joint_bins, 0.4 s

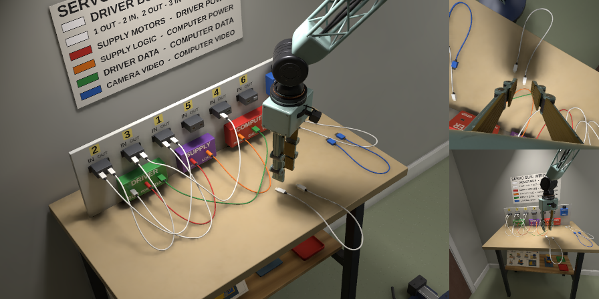R joints 44 26 113 -3 38 28, 517 -490 96, 2 -7 -100, 94 34 0, 42. Torso joints 61. Base. Camera 1314 474 1198, -41 -65 -64, -81 59 -8

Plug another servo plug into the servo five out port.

128 132 130 127 121 129 31 128 128 128 128
